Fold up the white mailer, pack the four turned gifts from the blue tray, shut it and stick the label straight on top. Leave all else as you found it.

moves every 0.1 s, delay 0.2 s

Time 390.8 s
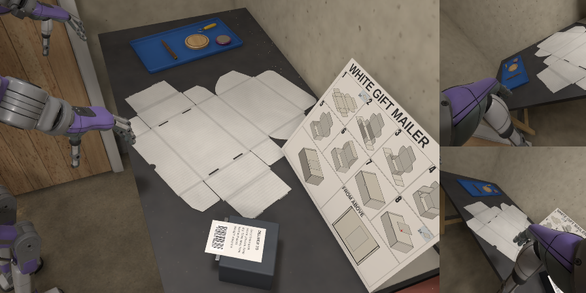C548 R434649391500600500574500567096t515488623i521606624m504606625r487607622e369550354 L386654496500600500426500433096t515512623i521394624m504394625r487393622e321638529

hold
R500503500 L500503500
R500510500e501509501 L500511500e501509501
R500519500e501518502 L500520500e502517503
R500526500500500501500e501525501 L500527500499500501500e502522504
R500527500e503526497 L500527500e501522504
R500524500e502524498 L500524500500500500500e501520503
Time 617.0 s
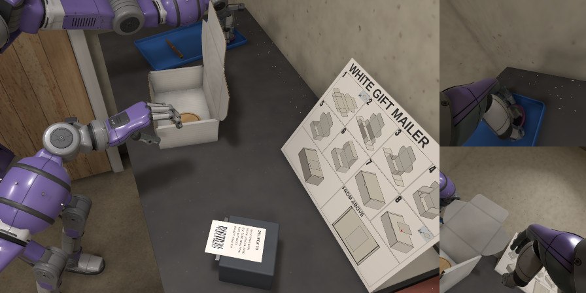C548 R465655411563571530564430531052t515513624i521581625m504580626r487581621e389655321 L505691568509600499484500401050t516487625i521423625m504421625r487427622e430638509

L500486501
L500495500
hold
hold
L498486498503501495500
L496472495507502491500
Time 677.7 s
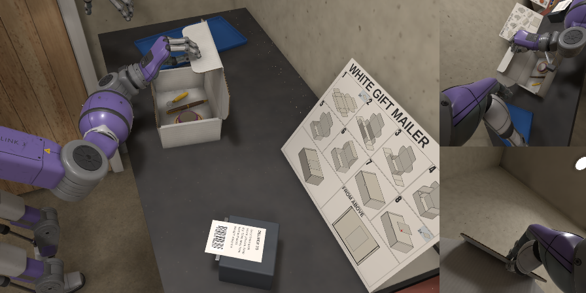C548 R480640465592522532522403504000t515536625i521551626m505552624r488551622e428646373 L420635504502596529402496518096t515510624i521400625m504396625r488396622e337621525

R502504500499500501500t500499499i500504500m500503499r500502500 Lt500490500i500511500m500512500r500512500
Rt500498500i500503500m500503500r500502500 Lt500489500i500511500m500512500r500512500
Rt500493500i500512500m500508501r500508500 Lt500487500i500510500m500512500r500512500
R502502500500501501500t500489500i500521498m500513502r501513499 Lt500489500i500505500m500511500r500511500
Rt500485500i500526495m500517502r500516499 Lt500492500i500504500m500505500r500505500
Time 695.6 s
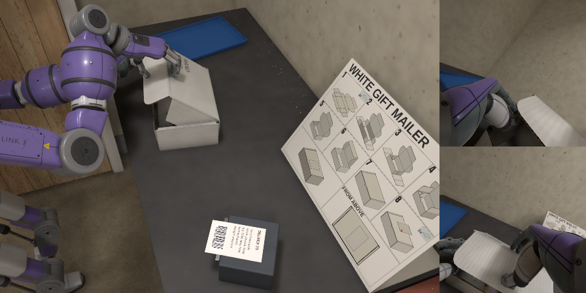C548 R458653463515597516597482515055t515512624i521581625m504581625r488582622e423647385 L454668493597520487483519403006t515466625i519443625m502446625r488449620e332673463

Rm501498500 L472493508503505504500i502486500m501484500r499482501
L492497509506510508500t500508500r499486500
L501499511509513511500r499491500
Rt499501499m500499499 L502499511509513512500
L502499511508513512500
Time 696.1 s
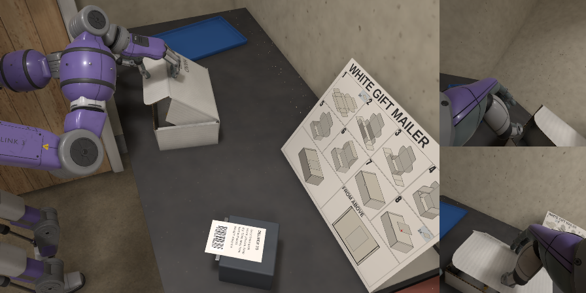C548 R458654463515597517597482515054t515513625i521581625m504581626r488582622e423647385 L440665497594529480473523407041t515482624i521425625m504425625r488427621e314667477

L503498511508513512500
L503498511508513512500
L503498510509513512500
L503499510509513512500
L504499510509514512500
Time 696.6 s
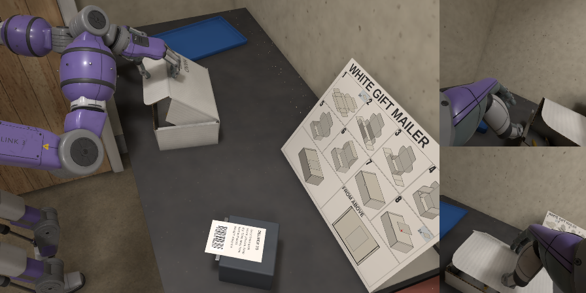C548 R458654463515597516597482515053t515513624i521581625m504581625r488582622e423647385 L440665502579551466447528420042t515482624i521425625m504425625r487424621e315647507

Rt501500500 L506498509508513512500
Rt500499500 L507499506508513512500
Rm500500499 L510499502508513512500
L512499500509513512500
L514499498509512512500
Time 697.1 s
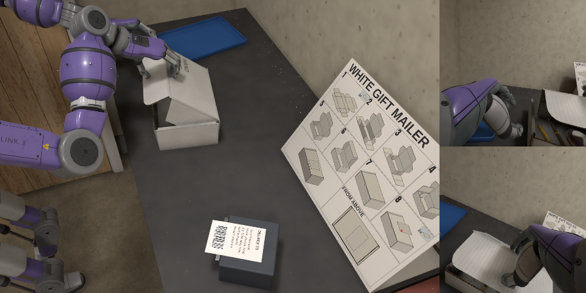C548 R458654463515597516597482515053t515513624i521581625m504581625r488582622e423647385 L443666505557571459425526439042t515482624i521425625m504425625r487424621e324624523

Rm500500501 L515500497509513512500
L516500495508513512500
Rm500500501 L516500496508513512500
L515500495508513512500
L515500495509514512500
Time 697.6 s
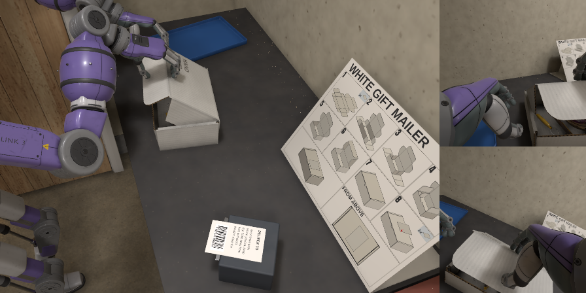C548 R458654463515597516597482515054t515512624i521581625m504581625r488582622e423647385 L449666504532587461409516461042t515482624i521425625m504425625r487424621e337614527

Rt501500500 L515501494509514512500
L514502492508512511500
L511511485505508507500e524500494
L507519479
L503521483
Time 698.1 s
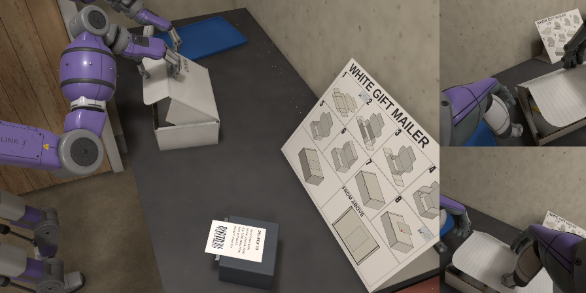C548 R458654463515597516597482515054t515512624i521581625m504581625r488582622e423647385 L455667501506595470401501483042t515482624i521425625m504425625r487424621e354613525

Rt500500501 L500516492
L500509497
hold
Lt500499501
hold
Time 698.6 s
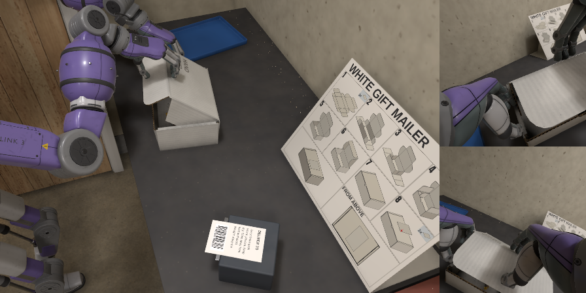C548 R457654463515597516597482515054t515512625i521581625m504581626r488582622e423647385 L456674496505596471401500485042t515482624i521425625m504425625r487424621e358616523

Rt500500499
hold
R502502501500500496500
R503507501502500489500
R504511500503500483500
R504512500503500481500t500502500
R508513501502500487500
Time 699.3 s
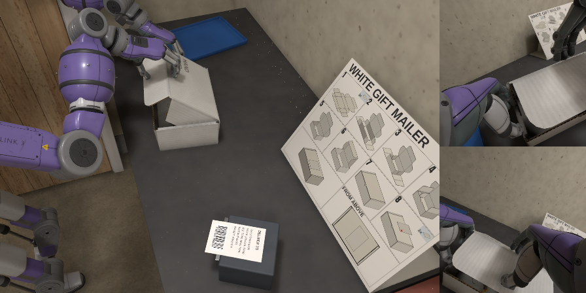C548 R458655463521596517596476515056t515511624i521582625m504581626r488582622e422648383 L456674496504596471401500485042t515482625i521425625m504425625r487424621e358616523

R514514502501500497500t499502500
R518515502500500503500t500502500
R517516503
R510517502500500497500t499503500
R500517500502500489500e496508491 Li501500501
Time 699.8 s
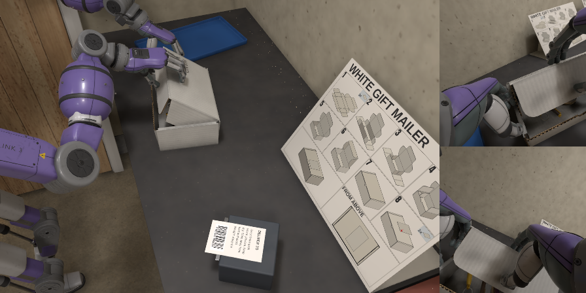C548 R463661464535591520591462514055t515511624i521582625m504581626r488582622e421651379 L456674496504596471401500485041t515481625i521425625m504425625r487424621e358616523

R491516498503500483500
R487515497503500481500
R490511498503500485500t500504500 Lt499500499
R495506499502500492500m500498499
Rt500504501i500499500 Li500498499
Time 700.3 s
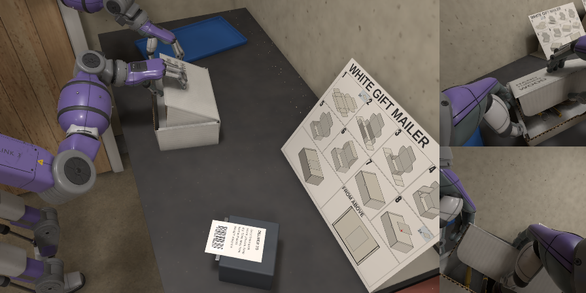C548 R463668464551583522583445513056t515512624i521582625m504583626r488582622e418655375 L457674496505596471401500485041t516482625i521426626m504425625r487424621e358616523

R500501500500500499500m500497499
Rr500499500
Ri500498500m500497499
R500501500499500503500m499496500r499498500 L499497505t500500501
R498502500499500507500 L497484516500499500500i500499501
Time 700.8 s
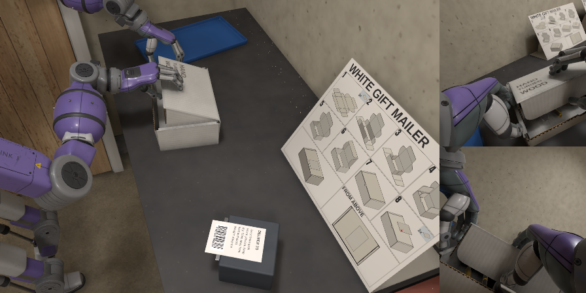C548 R461669464557579523578439512055t515513625i521582625m504583625r488583622e417656374 L457674496505596471401500485041t515481624i521425625m504425625r487424621e358616523

R496501500498500511500t499503499 L495474528
R495502499498500512500t500504499i500497500m500498500r500499500 L493474535i500501500
R495502499498499513500t500508499i500496500r501499500e503497503 L493479539
R496503500498499513500m501496499 L494482541
R496503500497500514500m501494499 L496486533
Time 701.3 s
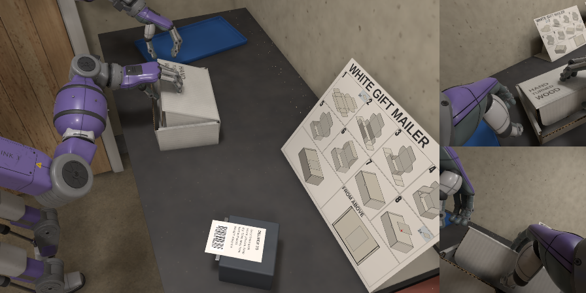C548 R460669463547586521586450514056t515511625i521582625m503584626r487582622e417656375 L455666505505596471401500484042t515481624i521424626m504425625r487424621e354612525

R495504500497500517500i500496500m501495499 L498492517
R495505500497500517500r500499500
R495505499498500516500t500494500i500503500m500498500r499500500 L500500500
R496507499498500514500
R496508499498500513500m499497500r500501500
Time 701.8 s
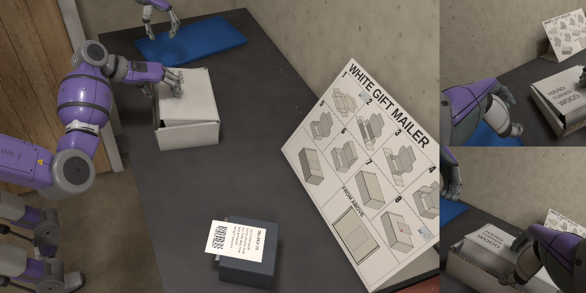C548 R457671463523596518595475516046t515519624i521577625m504583625r488582622e417655378 L453660517505595471401500484041t515481625i521425625m504425625r487424621e352610526

R497508500498500509500m499496500
R499507500
R500506500
Rm500497500
hold
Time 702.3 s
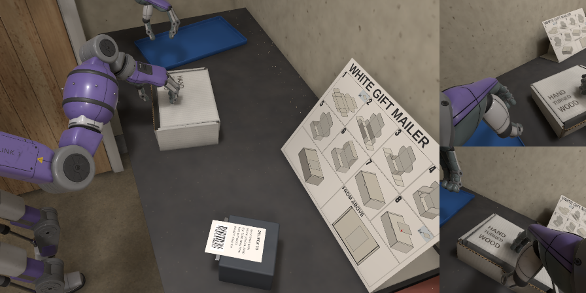C548 R454674463505599515598492517054t515513624i521581625m504582625r488582622e417654381 L453660518505596471401500484041t515481625i521425625m504425625r487424621e352610526

hold
R499494500t500506500i500494500m500494500r500494500e504496501 L505499498506502496500t500495500i500504500m500505500r500505500
R498485500t500512500i500489500m500489500r500489500 L509497495512505491500
R495474495t500512500i500488500m500488500r500488500 L511496493515507489500t500495500i500504500m500505500r500505500
R488469488t500503500i500498500m500499500r500494500 L511498493515506489500t500495500i500504500m500505500r500505500e498498501
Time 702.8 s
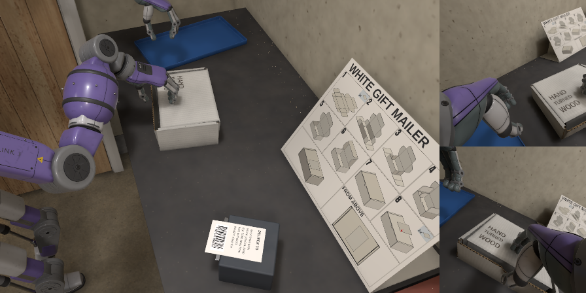C548 R454673463505599515598492516048t515515624i521578625m504578625r488579622e417654381 L454660517508597476401504486037t515479625i521427625m504427625r487427621e352610526

R481464479t501516496i499491498m500496499r500495500 L511498493515506489500t500496500i500504500m500505500r500505500
R478464475t500502500i500497500m500497500 L510497494514506489500t500495500i500504500m500505500r500505500
R484474482t500502500 L506499496509504493500t500495500i500504500m500505500r500505500
R493489493t501509498i500494499m500497499 Lt500495500i500504500m500505500r500505500
Rt500498501i500501500m500499500 L501501500t500495500i500504500m500505500r500505500
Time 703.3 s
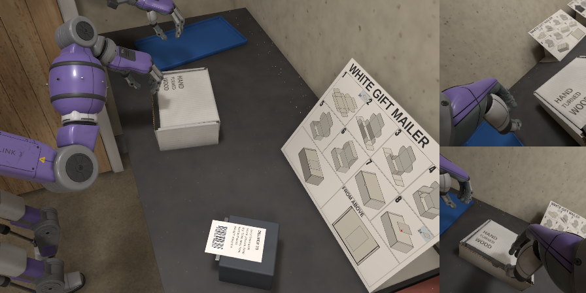C548 R446657455505599515598492516023t515529623i521566625m504568625r488568622e419653380 L460659515525597499403525500023t515472625i521433625m504435625r487434621e351610526

Rt500506499i500496499m500498500 Lt500495500i500504500m500505500r500505500
Rt499493502i500504501m500501501 Lt500495500i500504500m500505500r500505500
Lt500495500i500504500m500505500r500505500
Lt500495500i500505500m500505500r500505500
Lt500495500i500505500m500505500r500505500
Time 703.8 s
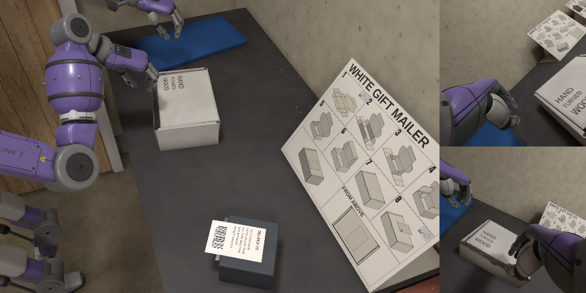C548 R445656454505599515598493516021t515530624i521565625m504567625r488568622e420652380 L461659515526597500403526501009t515465625i521439625m504443625r487442621e351610526

Lt500495500i500505500m500505500r500505500
R503502497500502500500 Lt500496500i500505500
R509506491500505498500e503500490 Li500505500
R518513481500509496500e503502480 L500500500t500495498i500503499m500502499
R527518469499512493500e502505471 Lt502482493i499509496m501505497
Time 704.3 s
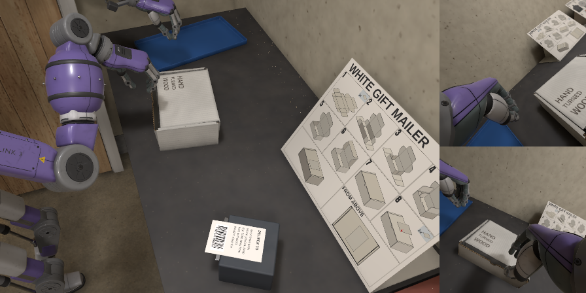C548 R446656453506599515599492514026t515527624i521567625m504567625r488568622e420652380 L461659515526597500403526501000t515458625i521446626m504449626r487449622e351610526

R535523457498516491500e501507462 Lt503471486i499515493m501508496
R539525446498518487500e500507454 Lt506459474i498524487m501512493
R541524436498519484500e498504447
R540522426497519481500e495501440 Lt506465476
R537516421495517479500e493496438
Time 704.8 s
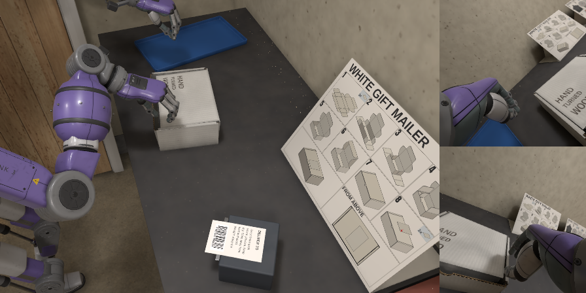C548 R463667433525597509597476490026t515527624i521567625m504567625r488568622e421655364 L461659515526597500403526501000t515450622i523447625m505451624r487449622e351610526

R532512418494514477500e490492436
R526505418493511476500e488486437
R519498422492507476500e486481439
R513492430491503478500e485477445
R508490438491500481500e485474451
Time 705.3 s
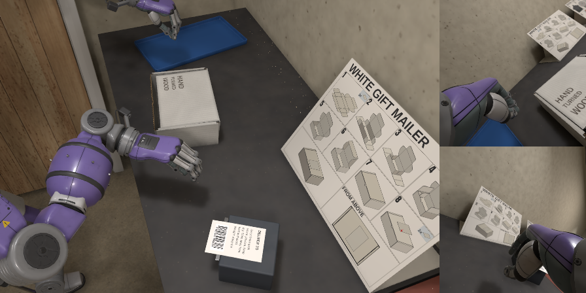C548 R480672391559580490575440472026t515527624i521567625m504567625r488568622e416652332 L461659515526597500403526501000t516450622i522446626m506451624r487449622e351610526

R504488450492498484500e487473459
R501488460492496486500
R499489469493496489500
R498492478494496492500
R498494486496497495500
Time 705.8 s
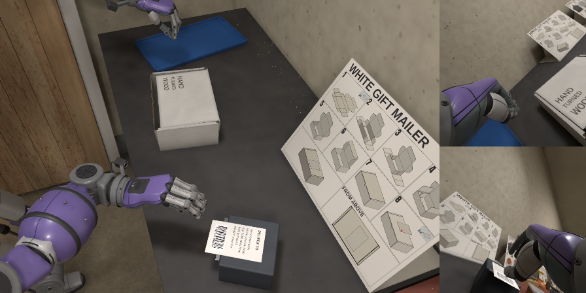C548 R484665364581556482554417484026t515527624i521567625m504567625r488568622e409639308 L461659515526597500403526501000t516450622i522446626m506452624r487449622e351610526

R499497493
hold
hold
hold
R501514499
R502529498
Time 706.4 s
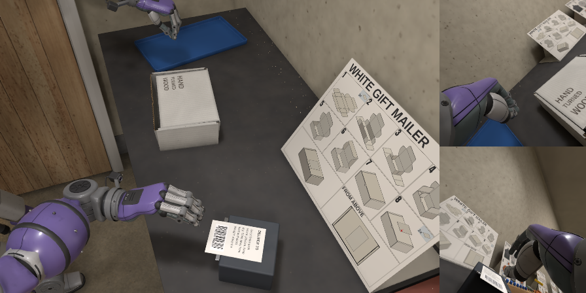C548 R483663358585550483549414490026t515527624i521567625m504567625r488568622e407633303 L461659515526597500403526501000t516450622i522446626m506452624r487449622e351610526

R504535498
R507530498
R511520498
R514512498
R517504497e507499504
